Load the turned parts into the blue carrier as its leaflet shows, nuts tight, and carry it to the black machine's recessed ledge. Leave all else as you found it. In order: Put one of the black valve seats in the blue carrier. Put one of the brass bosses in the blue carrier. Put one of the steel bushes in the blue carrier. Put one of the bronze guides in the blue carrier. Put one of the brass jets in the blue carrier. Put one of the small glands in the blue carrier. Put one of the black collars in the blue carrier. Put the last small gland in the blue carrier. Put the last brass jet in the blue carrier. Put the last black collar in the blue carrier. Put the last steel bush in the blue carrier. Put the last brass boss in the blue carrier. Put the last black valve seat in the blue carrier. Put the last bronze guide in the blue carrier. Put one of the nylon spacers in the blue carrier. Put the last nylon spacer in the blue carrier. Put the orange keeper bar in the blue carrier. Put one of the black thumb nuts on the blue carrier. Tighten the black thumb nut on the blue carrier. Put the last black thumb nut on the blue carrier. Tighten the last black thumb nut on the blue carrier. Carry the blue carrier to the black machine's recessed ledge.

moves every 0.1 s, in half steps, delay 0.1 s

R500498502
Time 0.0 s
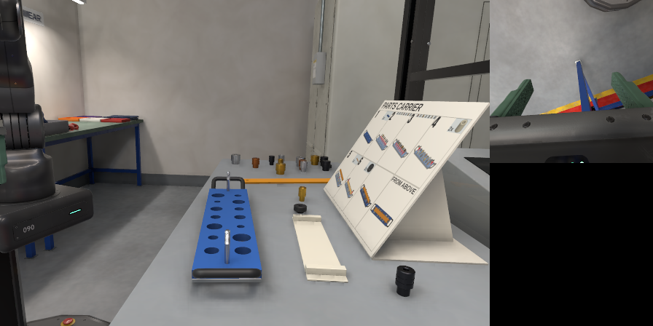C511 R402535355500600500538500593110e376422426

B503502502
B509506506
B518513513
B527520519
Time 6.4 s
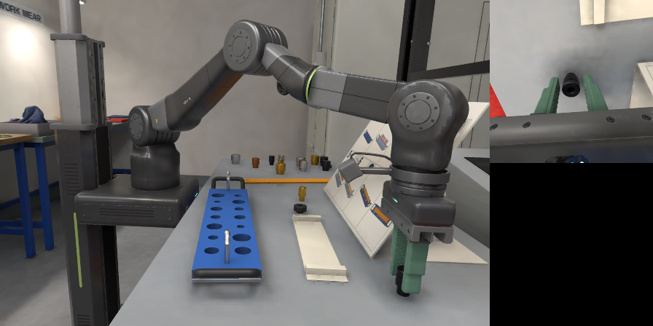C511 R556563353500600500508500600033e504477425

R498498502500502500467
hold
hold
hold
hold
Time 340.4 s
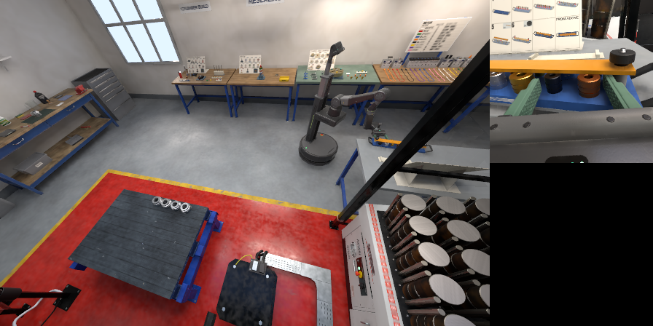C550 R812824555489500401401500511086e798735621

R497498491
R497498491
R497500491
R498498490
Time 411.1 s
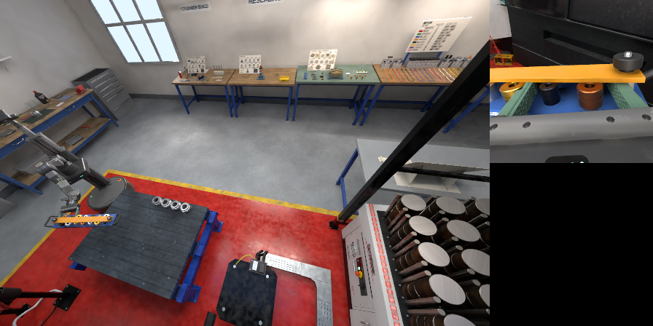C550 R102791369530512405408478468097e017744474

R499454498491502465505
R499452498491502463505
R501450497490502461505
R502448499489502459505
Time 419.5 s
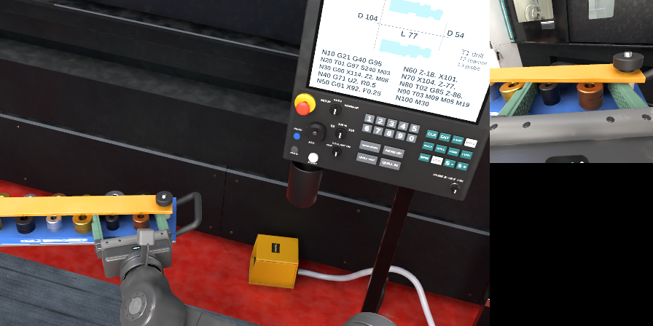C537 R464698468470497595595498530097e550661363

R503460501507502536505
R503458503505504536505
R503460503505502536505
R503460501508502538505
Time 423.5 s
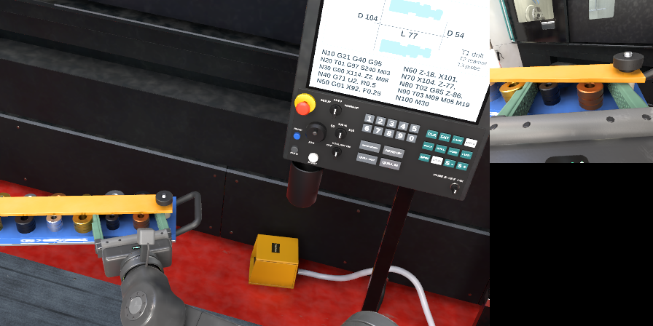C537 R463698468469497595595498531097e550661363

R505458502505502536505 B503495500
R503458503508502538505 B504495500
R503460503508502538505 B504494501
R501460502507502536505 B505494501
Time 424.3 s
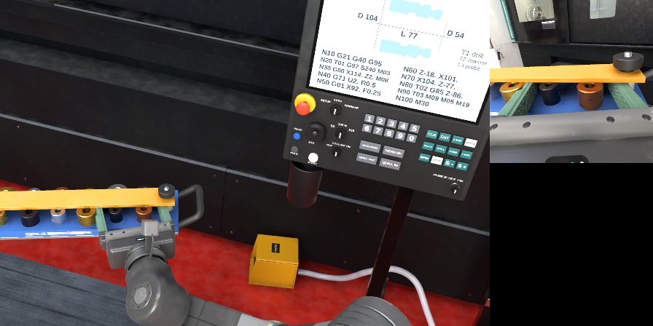C537 R464698474468497595595498532097e551661369

R503460503508502538505 B506492501
R501460502508500538505 B507492501
R503460501507502536505 B507492501
R503458503507504536505 B507491501
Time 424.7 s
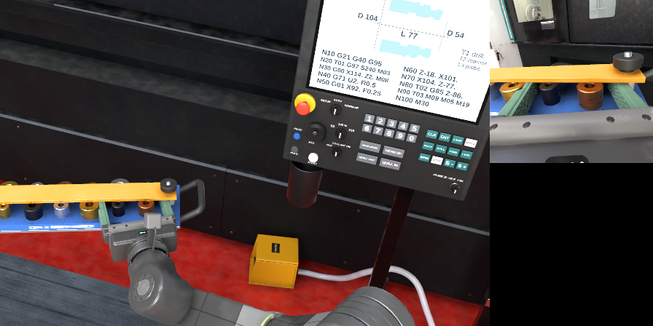C537 R464698478468497595595498532097e552661373

R503460501505502536505 B506491500
R503460501506500538505 B506491501
R504458500508502538505 B506492501
R503458501507502536505 B506492501
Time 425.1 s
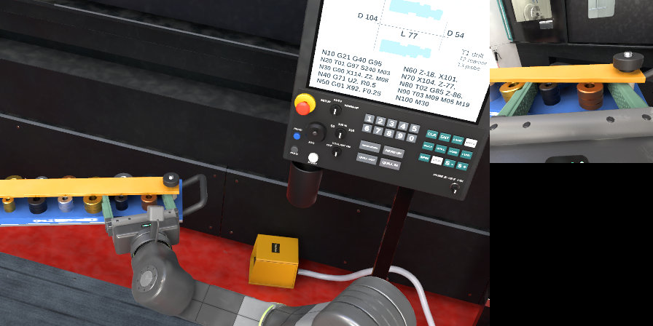C537 R465698482468497595595498532097e552661377

R503460503507502536505 B506492500
R503460503505502536505 B506493501
R503460503506502538505 B506493501
R500458500508502538505 B505494501
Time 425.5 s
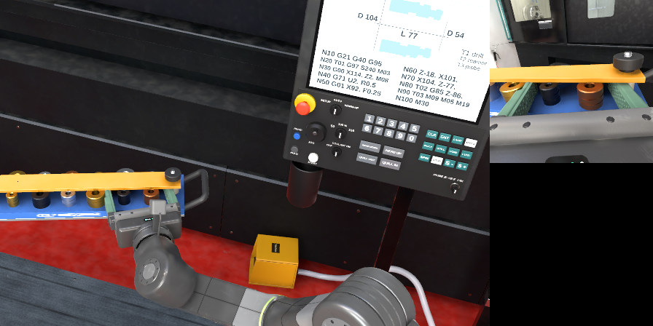C537 R466698486469497595595498531097e553661381

R502460499507500536505 B504494500
R503460501507500536505 B504495500
R505458502505502536505 B504495501
R503458503506502538505 B503496501
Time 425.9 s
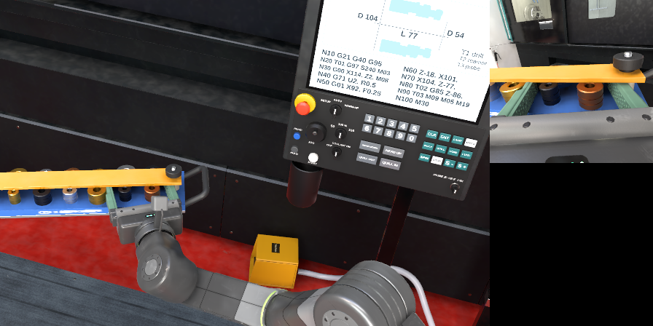C537 R466698488468497595595498532097e554661384

R503460501508502538505 B502497500
R503460501507502536505 B502498500
R503460501505502536505
R501460502505502536505 B501499500
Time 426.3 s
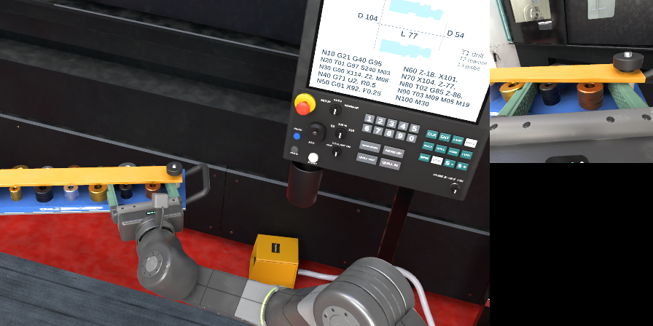C537 R466698490468497595595498532097e554661386

R503460501507502536505
R503458501507502536505 B500499500
R503460501506500538505 B501498500
R503458501506500538505 B502497500
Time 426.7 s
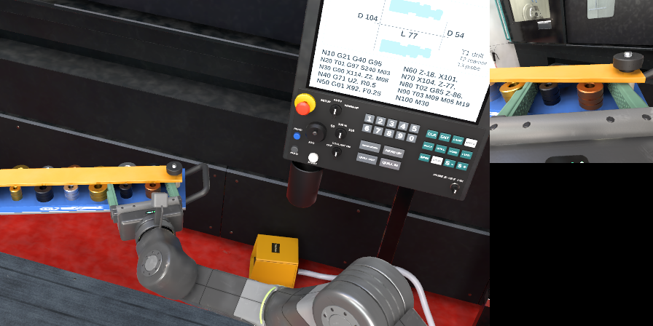C537 R466698490468497595595498532097e554661386

R503458503507502536505 B503497500
R504460505507504536505 B503496500
R503462503505502536505 B503495501
R503460501506502538505 B504495501
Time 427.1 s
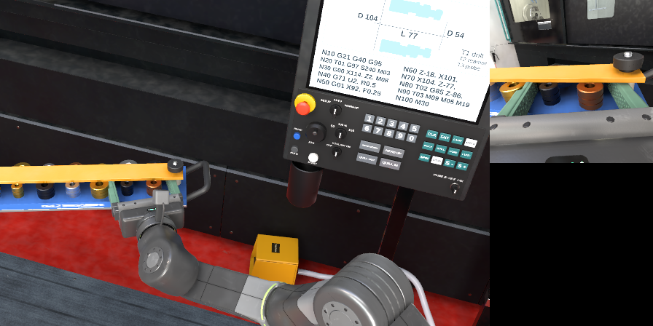C537 R466698492468497595595498532097e554661388

R503458501508502538505 B505494501
R503458501507502536505 B505494501
R503462503505500536505 B505493501
R503460501505502536505 B506492500
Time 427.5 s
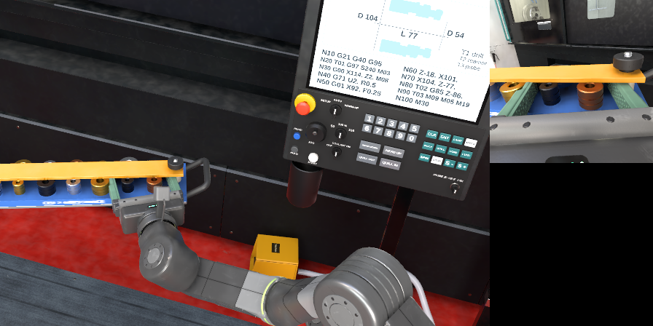C537 R466699495468497595595498532097e554661391

R503458503506502538505 B506492500
R504460505506502538505 B507492501
R503460501507502536505 B507492501
R502460499507502536505 B507491501
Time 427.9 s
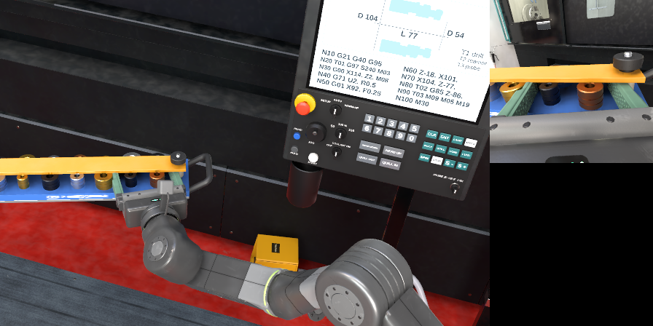C537 R467698499468497595595499532097e555661395

R503460501505502536505 B506491501
R505458502505502536505 B506492501
R503456503508502538505 B506492500
R503458501508500538505 B507492500
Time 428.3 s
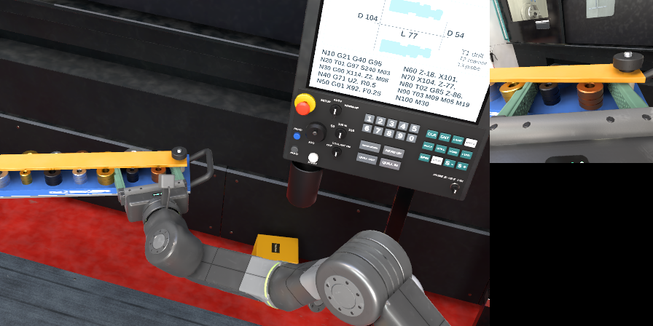C537 R468698503468497595595498532097e556661399

R503460503505500536505 B506492501
R503460503505502536505 B506492501
R503460501505504536505 B506492501
R503460501505502536505 B505493501
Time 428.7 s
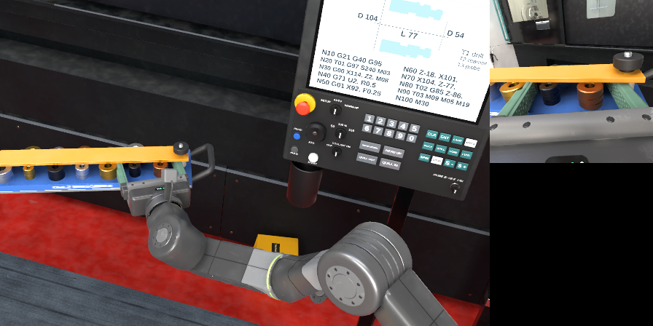C537 R468698507467497594594498533097e557661403

R503460501507502536505 B505494501
R502458499507502536505 B504495500
R501458502506500538505 B504495500
R503460501506500538505 B503495500
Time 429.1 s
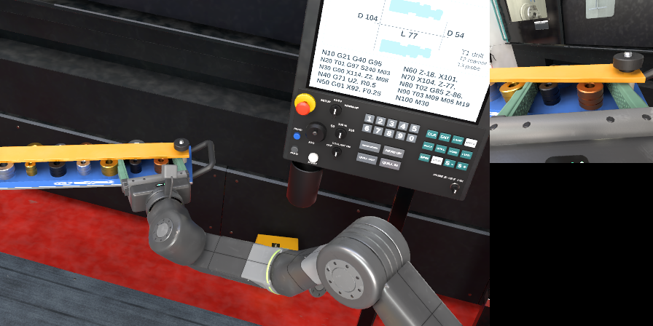C537 R468698510467497594594498533097e557661406

R503460501505502536505 B503496501
R503460503505504536505 B502497501
R503460501507502536505 B502498500
R503460501507500536505
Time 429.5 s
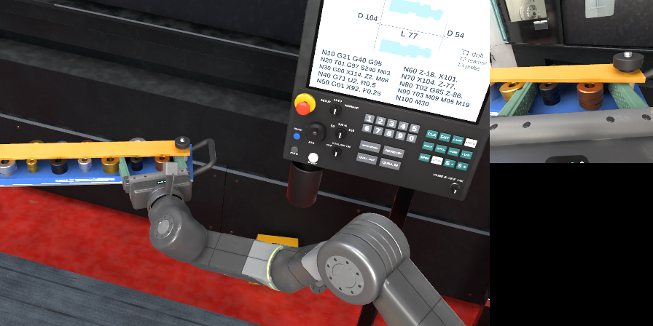C537 R468698512467497594595498533097e557661408

R503458501505500536505
R503458501506502538505
R503458501506502538505 B501499500
R503460503505502536505 B502498500
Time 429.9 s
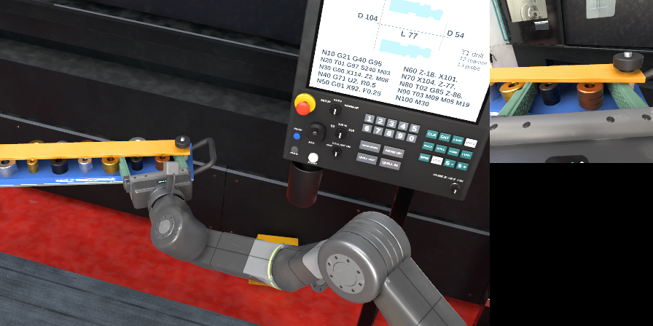C537 R468698512467497594594498533097e557661409

R503462503505502536505 B502497501
R503460503505502536505 B503496501
R503458501505502536505 B503495500
R503458503508502538505 B504495500
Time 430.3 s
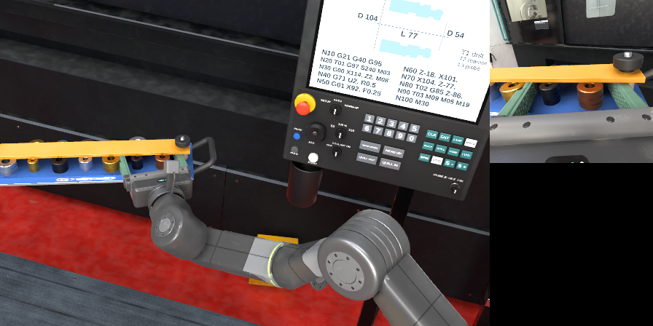C537 R468698513466497594594498534097e557661410

R505460502508502538505 B504494500
R503460501505502536505 B505494501
R503460501505502536505 B505493501
R501460502505502536505 B506493501
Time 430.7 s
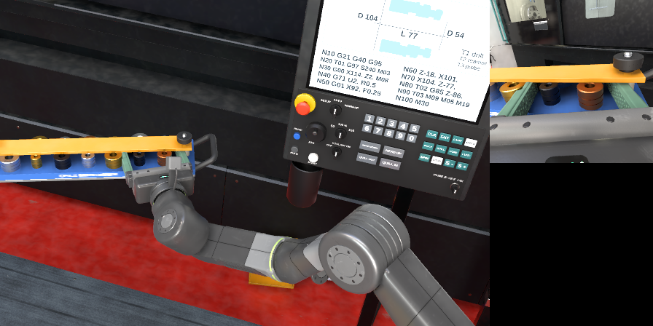C537 R469698516467497594594498533097e558661413

R503460503505502536505 B506492501
R503458503505502536505 B506492501
R503458501506502538505 B506492500
R503458501506502538505 B507492500
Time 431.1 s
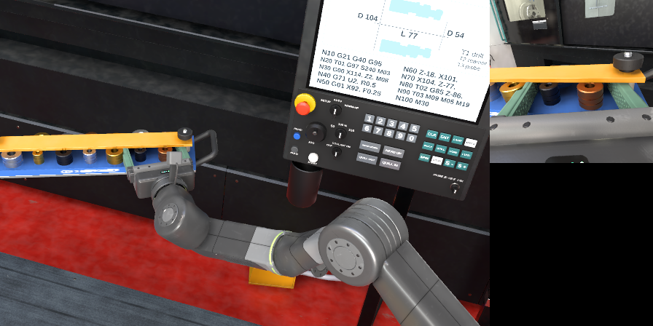C537 R469699520467497594594498533097e558661417

R503460501507500536505 B507491501
R503460503507500536505 B507491501
R503460503505502536505 B506491501
R503458503505504536505 B506492501
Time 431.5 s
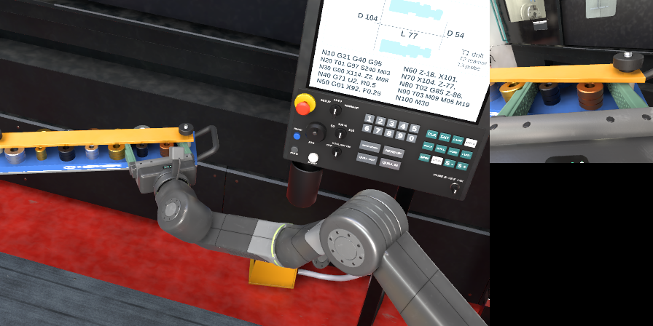C537 R469699524465497594594498535097e559661422

R503460501505502536505 B506492501
R502460499506500538505 B506492501
R503460501506500538505 B506492501
R503458503505502536505 B506493500
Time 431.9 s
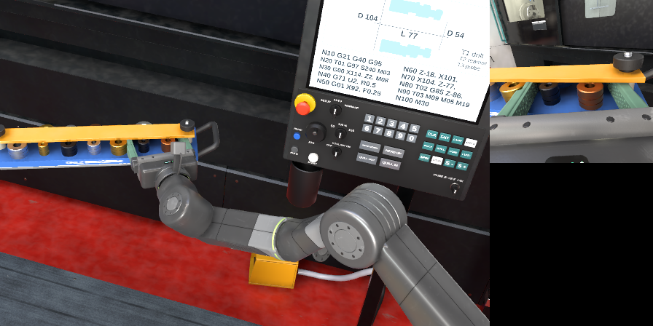C537 R470699528465497594594498535097e560661426

R503460503505504536505 B505494500
R503460501505504536505 B504494501
R502460499505502536505 B504495501
R502458499505500536505 B504495500
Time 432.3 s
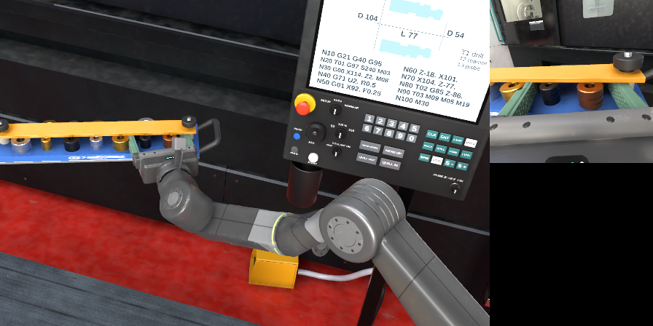C537 R470699531467497594594498533097e560661429

R503458501505500536505 B503496500
R503460503506502538505 B502497500
R503458503506502538505 B502498500
R501460502505502536505
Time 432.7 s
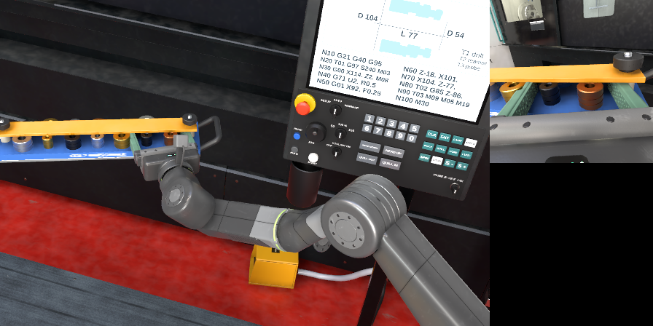C537 R471698533466497594594498534097e560661431

R503460501505502536505 B501499501
R503460501505502536505
R503458501507500536505 B501499500
R503458501507500536505 B501498500
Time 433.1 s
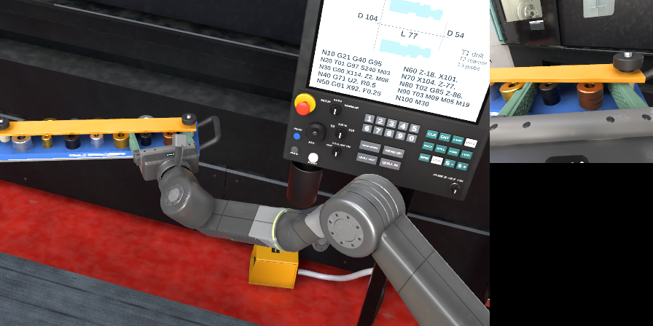C537 R470698533466497594594498534097e560661432

R503460503506502538505 B502497500
R503460503504502539505 B502497500
R503460503505502536505 B503496500
R503460501505502536505 B504495501
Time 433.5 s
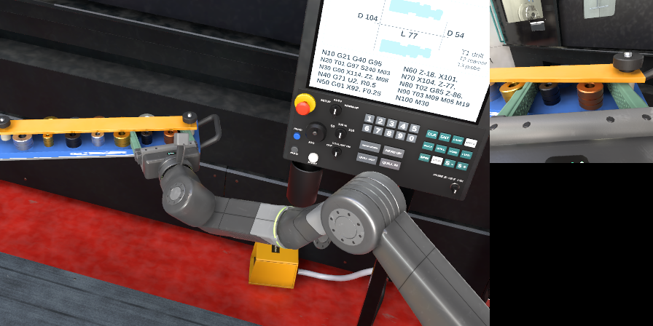C537 R470698535465497594594499535097e561661433

R503460503505502536505 B504495501
R503460503505502536505 B505494500
R503458501505502536505 B505493500
R503458503505502536505 B505493501
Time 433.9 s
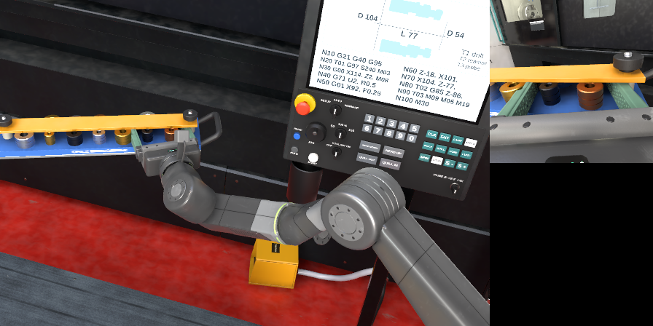C537 R471698537465497594594498535097e561661436

R503460503505502536505 B506493501
R503460501505502536505 B506492501
R503460501506502538505 B506492501
R504460500506502538505 B506491501
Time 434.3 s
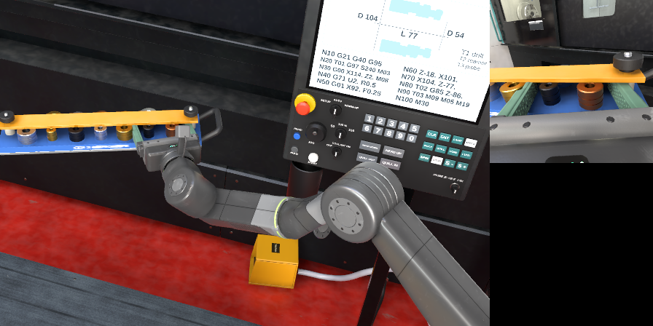C537 R471699541465497594594498535097e561661439

R503458501505502536505 B507491501
R501460504505502536505 B507491501
R501460504505502536505 B507492500
R503460501505500536505 B506492500
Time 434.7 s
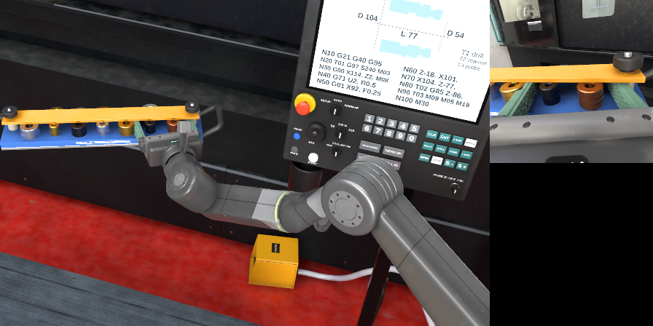C537 R471698545465497594594498535097e562661444

R504458500505500536505 B506492501
R504458500506502538505 B506492501
R503458503506502538505 B506492501
R501460504503502537505 B506493501
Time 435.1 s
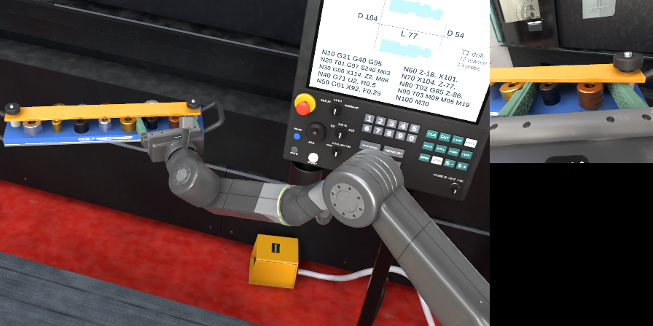C537 R472698549464496593593498535097e563661448

R503460501505502535505 B506493501
R502460499505502536505 B505494500
R503460501506502538505 B504494500
R503458503505502536505 B504495500
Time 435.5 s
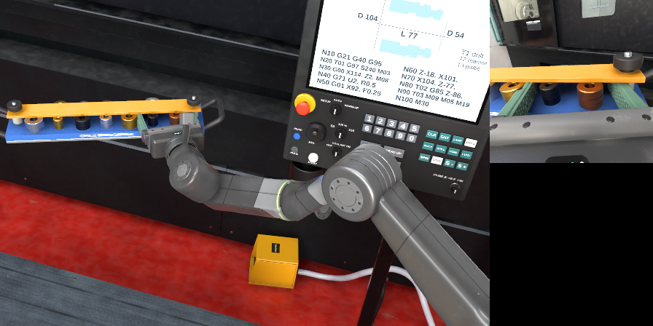C537 R472699552464497593593498536097e563661452

R503458503505502536505 B503495501
R503460501503502537505 B503496501
R503460501503502537505 B502497500
R503458501505500536505 B502498500
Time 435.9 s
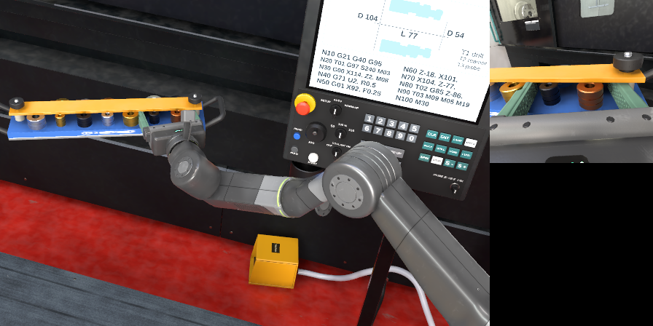C537 R472698555465497594594498535097e563661454

R503460501506500538505
R501460502506502538505
R503458501505502536505
R503460501505502536505 B501499500
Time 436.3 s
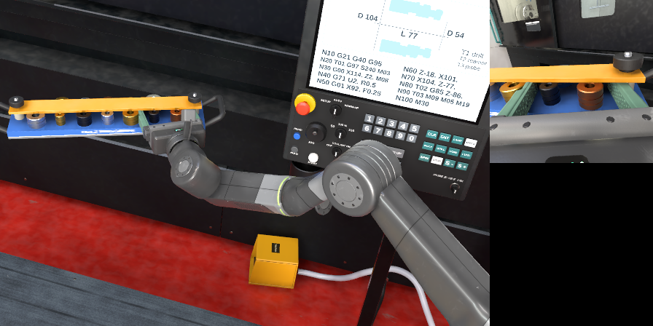C537 R472698555464497593593498536097e563661455

R503460501505502536505 B502498500
R503460503505502536505 B503496500
R504460505505502536505 B503496500
R504460505505502536505 B503495501
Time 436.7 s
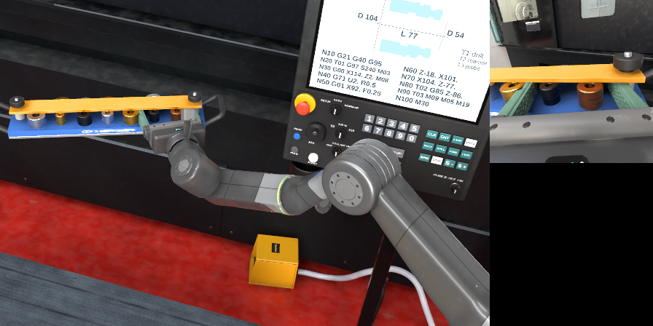C537 R472699556464497593593498536097e563661456

R503458501505502536505 B504495501
R502460499503502537505 B505494501
R503460501503502537505 B505493500
R503460503506502538505 B505492500
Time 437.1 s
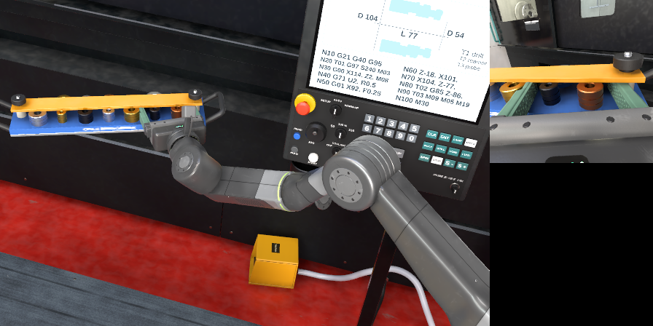C537 R472698559464497593593498536097e564661458

R505458502506502538505 B506492501
R503458503505502536505 B507492501
R501460502505502536505 B507492501
R501462504505502536505 B506492501
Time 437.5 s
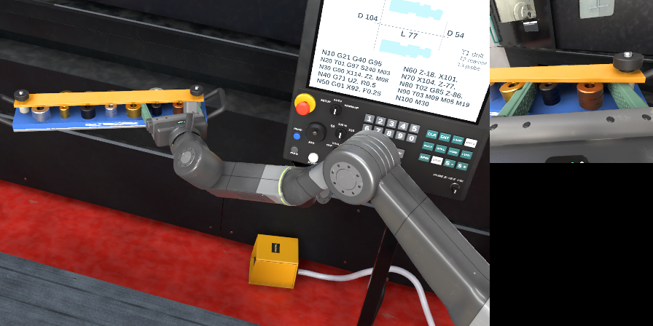C537 R472698563464497593593498536097e564661462

R503460501503500537505 B506492501
R504458500503500537505 B506491501
R503458501505502536505 B507491501
R503460503505502536505 B507492500
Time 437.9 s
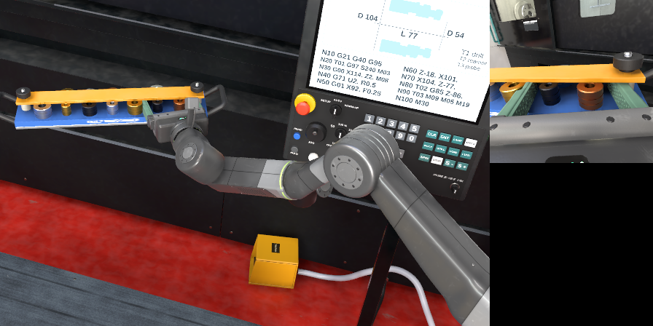C537 R473698567463497593593498537097e565660467

R501460504505502536505 B506493500
R503460501505502536505 B505493501
R504458500504502539505 B505493501
R503458501504502539505 B505493501
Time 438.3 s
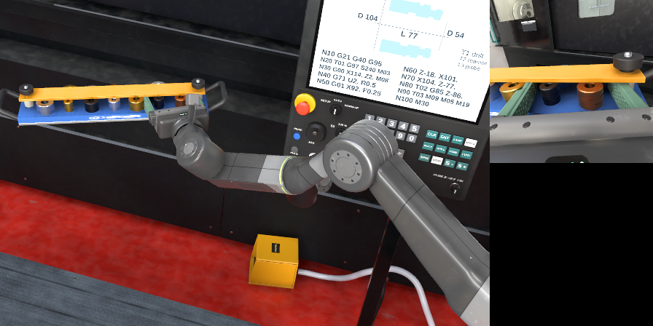C537 R473699571464497593593498536097e565661471

R503458503505502536505 B505494500
R503460501505502536505 B504495500
R503462501505502536505 B503496500
R503458501505502536505 B502497501
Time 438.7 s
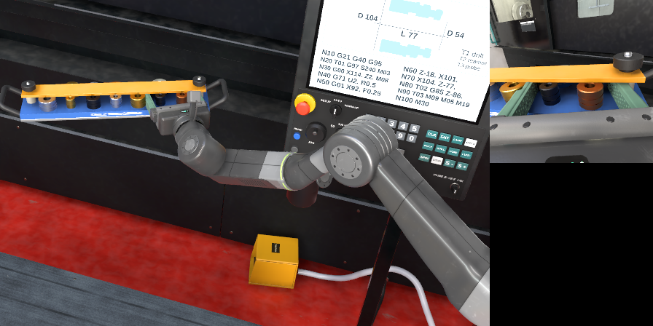C537 R473699574464497593593498536097e566661474

R503458501503500537505 B502498501
R503460501503500537505
R501460502505502536505
R503460503505502536505
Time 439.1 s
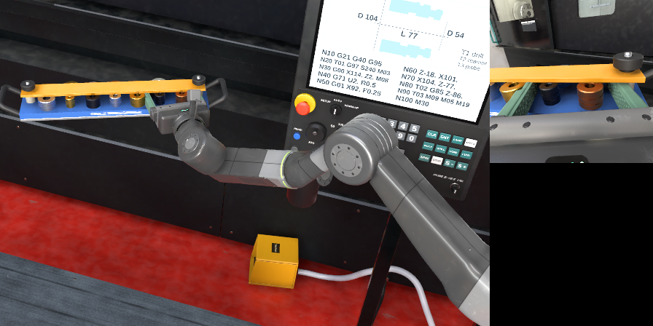C537 R473698574463497593593498537097e566660475

R503460501503502537505
R503458501503502537505
R503458501505502536505
R503460501506502538505
